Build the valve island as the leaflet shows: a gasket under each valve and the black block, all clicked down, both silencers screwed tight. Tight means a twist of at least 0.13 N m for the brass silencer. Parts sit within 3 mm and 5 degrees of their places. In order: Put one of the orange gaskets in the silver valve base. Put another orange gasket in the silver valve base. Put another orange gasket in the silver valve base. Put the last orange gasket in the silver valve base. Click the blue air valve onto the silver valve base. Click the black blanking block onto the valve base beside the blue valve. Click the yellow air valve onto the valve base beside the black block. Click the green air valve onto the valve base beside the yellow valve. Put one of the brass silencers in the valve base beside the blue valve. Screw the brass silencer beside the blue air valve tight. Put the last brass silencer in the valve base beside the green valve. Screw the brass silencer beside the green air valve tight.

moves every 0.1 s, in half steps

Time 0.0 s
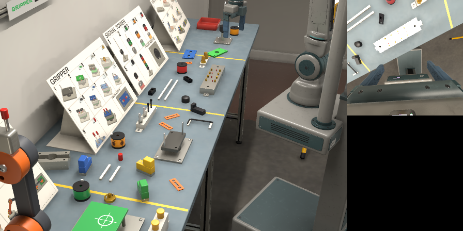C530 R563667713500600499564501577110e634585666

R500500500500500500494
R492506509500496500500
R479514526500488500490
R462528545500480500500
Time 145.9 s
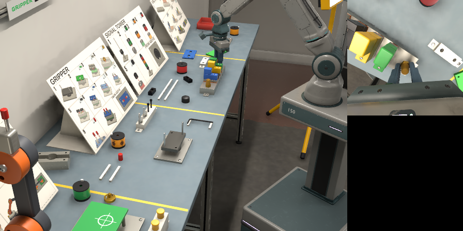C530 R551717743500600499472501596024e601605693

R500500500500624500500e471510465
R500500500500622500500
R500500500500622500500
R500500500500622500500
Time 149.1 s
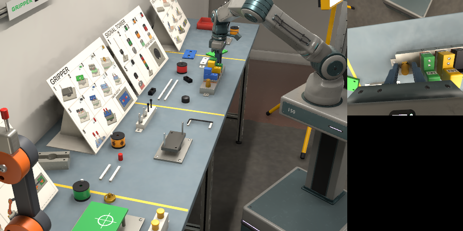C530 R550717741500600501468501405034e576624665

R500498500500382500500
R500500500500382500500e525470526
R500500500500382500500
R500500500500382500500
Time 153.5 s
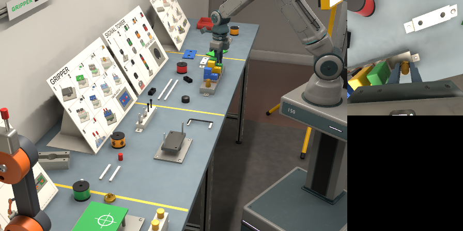C530 R551717742499600499558501581023e596607686

R500502500500618500500e471516465
R500502500500618500500
R500502500500618500500
R503502501500618500500
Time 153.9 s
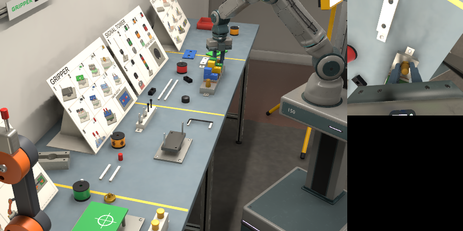C530 R551717741499600500599501511024e590610680

R503502501500618500500
R503502501500618500500
R503500501500618500500
R503500501499618498500
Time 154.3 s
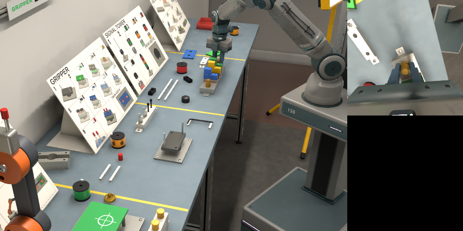C530 R551717741499600500575501434024e585614674

R503500501499618498500
R503500501501618497500
R503500501501618497500e467538467
R503502501500618500500
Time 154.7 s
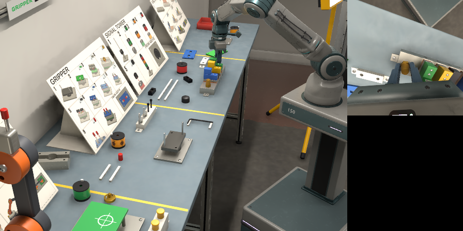C530 R550717741500600501501501400024e579620668

R503502501500618500500
R503502501500618500500
R502502499499618498500
R502500499499594498500
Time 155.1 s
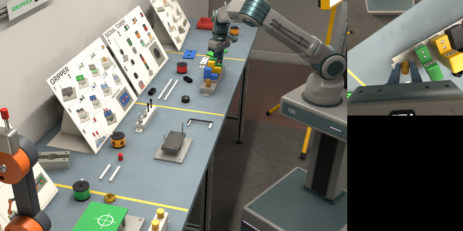C530 R550717741500600501434500425024e574627663

R502500499499550498500e486522489
hold
hold
R502500499500498500515
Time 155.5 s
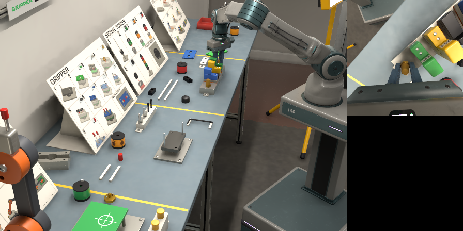C530 R550717742500600500419500441026e572630661

R502500499500500500509
hold
hold
R500500500500490500500
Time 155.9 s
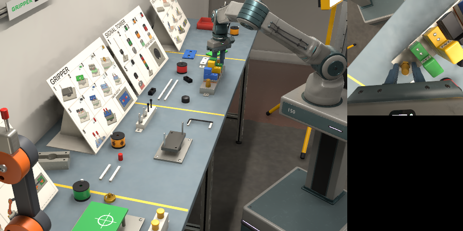C530 R550717741500600500419500442033e572630661

R503500501500450500500
R503500501500408500500
R501500502500384500500
R499498498500378500500
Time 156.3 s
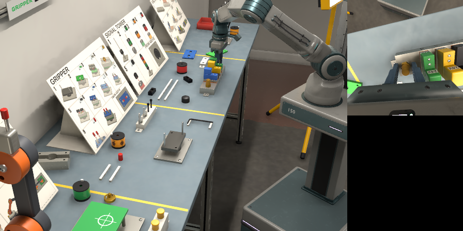C530 R550718741500600501471501404033e575625664

R499498498500376500500e526466523
R500500500500376500500
R501500502500378500500
R501500502500378500500
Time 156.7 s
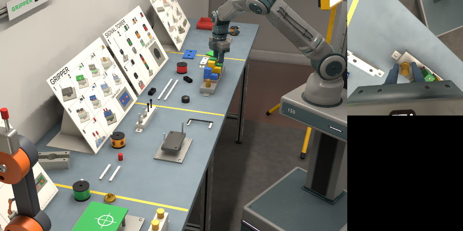C530 R551718741500600501554501416033e581618670

R500500500500376500500
R499500498500376500500
R500498500500378500500
R500498500500378500500
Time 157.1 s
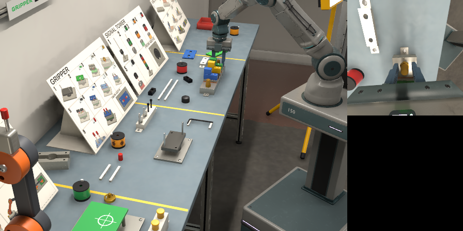C530 R552718741499600500599501488033e587612677

R500498500500378500500
R500500500500378500500
R500500500500378500500
R500500500500378500500
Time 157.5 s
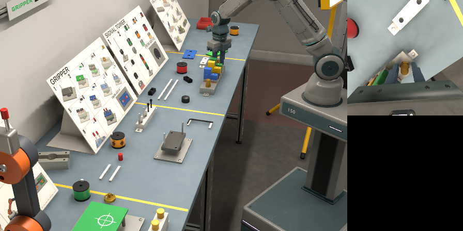C530 R551718742499600500573501568033e593608683

R498500501500376500500e520490528
R500500500500376500500
R500500500500378500500
R502500499500378500500
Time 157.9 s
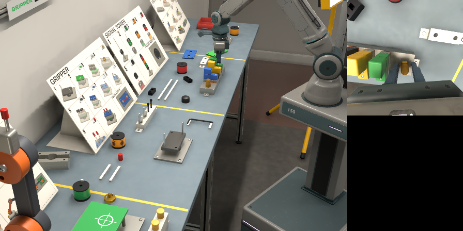C530 R551718743500600499495501600033e598606689

R500500500500378500500
R500500500500378500500
R500498500500378500500
R500500500500384500467
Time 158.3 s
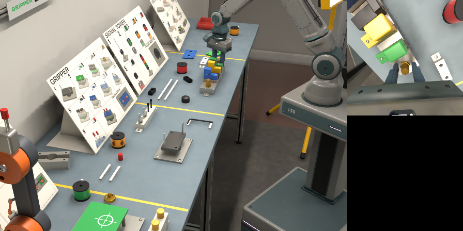C530 R550717743501600500420501560033e603604696

R500500500500426500500
R500500500500470500500
hold
R500500500500508500500
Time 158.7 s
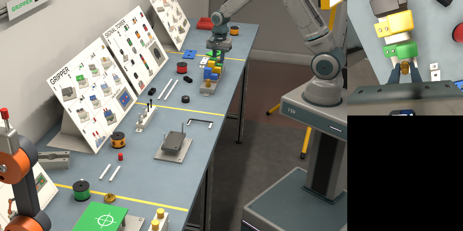C530 R550717742501600500409501541024e604604698

R502500499500546500500
R502500499500586500500
R500500500500610500500
R500500500500614500500
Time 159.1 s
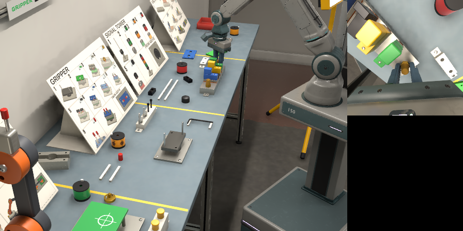C530 R551718743500600499448501585024e602605694

R500500500500614500500
R500500500500614500500
R500500500500614500500
R501500502500612500500
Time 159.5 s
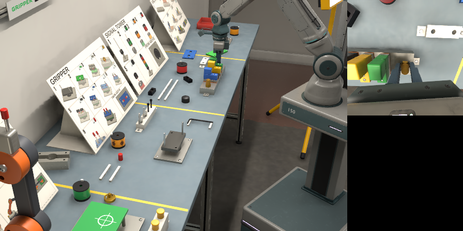C530 R551718742500600499516501599023e598606689

R501500502500612500500
R501500502500614500500e471516467
R499500503500614500500
R499500503500614500500
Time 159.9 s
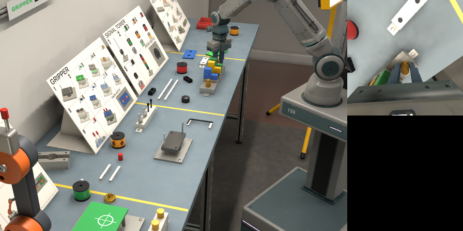C530 R551718742499600499587501549024e592609682

R499500503500614500500
R501500502500614500500
R501500502500614500500
R501500502500614500500
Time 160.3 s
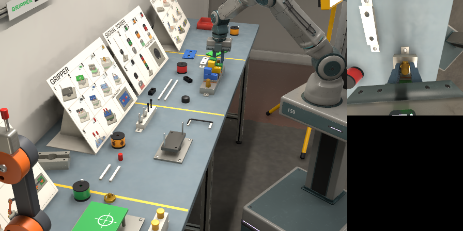C530 R551718741499600500595501470024e587612677

R503500501502612499500
R503500501502612499500
R503500501500614500500
R503500501500612500500
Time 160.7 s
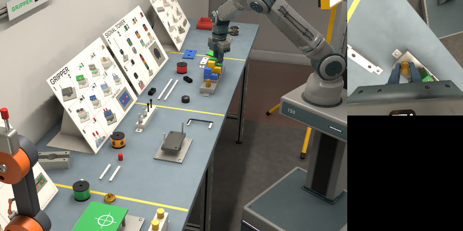C530 R550718741499600500545501411024e582617671

R503500501499594498500
R503500501501574497500e476526478
R503500501502564499500
R503500501500562500500
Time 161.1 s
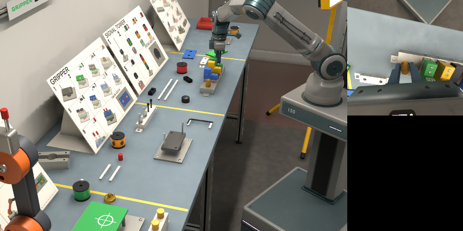C530 R550718741500600501493501400024e577622666

R503500501500562500500
R503500501499562498500
R501500502500562500500
R501500502500562500500
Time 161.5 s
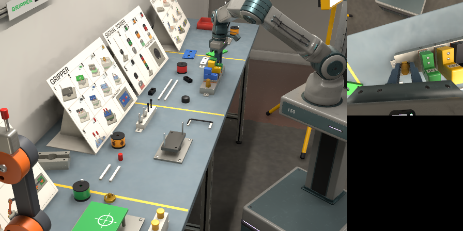C530 R550718741500600500452500412024e575625664

R501500502502564499500e483526483
R501500502502560499500
R501500502500540500500
hold
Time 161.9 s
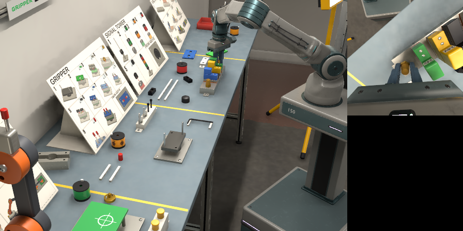C530 R550718741500600500426500433024e572629662

hold
hold
R502500499502500499515
R502500499502500499510
R500500500
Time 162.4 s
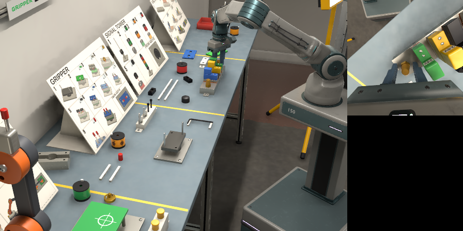C530 R550718741501600501426501433035e572629661

hold
R500488500
R501464497
R499434498
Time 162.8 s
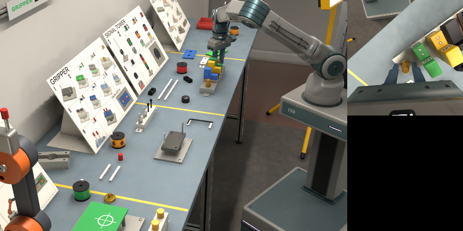C530 R550715741500600501426501433034e573628661

R502410499
R509398496
R525398486e536456479
R542414472
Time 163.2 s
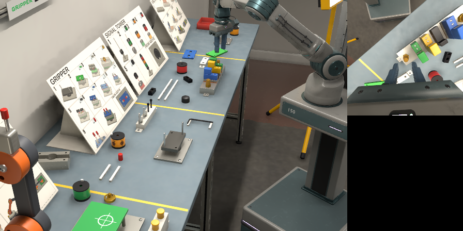C530 R552695740500600501426501433034e580619658

R556436454
R564452448
R564458452
R555466461
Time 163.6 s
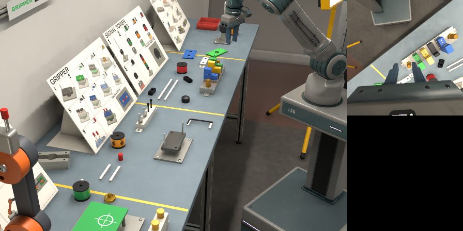C530 R564684731500600501426501433034e591610648

R542476472
R525486484
R510494493
hold
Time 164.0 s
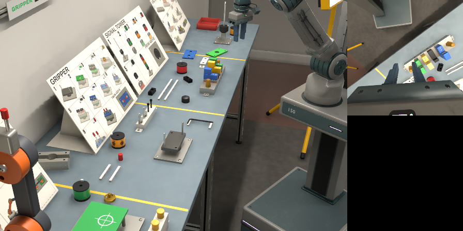C530 R570680727500600501426501433034e596607644

hold
hold
hold
hold
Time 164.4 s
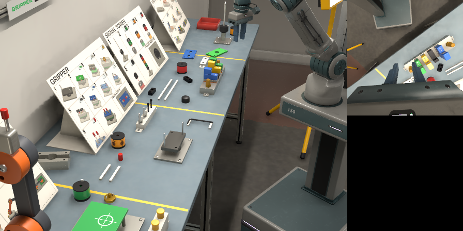C530 R570680727501600501426501433034e596607644

hold
hold
hold
hold
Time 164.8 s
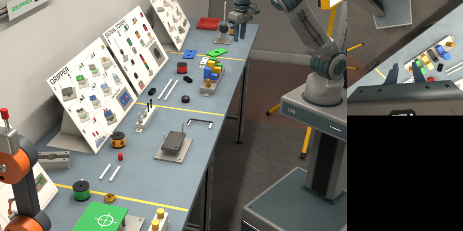C530 R570680727501600501426501433034e596607644

done
